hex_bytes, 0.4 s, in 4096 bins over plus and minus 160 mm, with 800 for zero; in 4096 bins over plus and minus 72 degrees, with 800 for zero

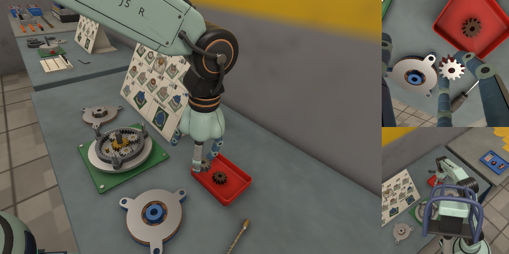R 32 345 315, 1 100 0, 76 -1 -65, 75, tips 0 -85 146, 24 11 154, -23 11 153. Base. Camera 465, 2 62 78, 100 -3 0

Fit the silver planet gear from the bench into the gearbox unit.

6053177648018034E3939800800800800800800800800800800800800
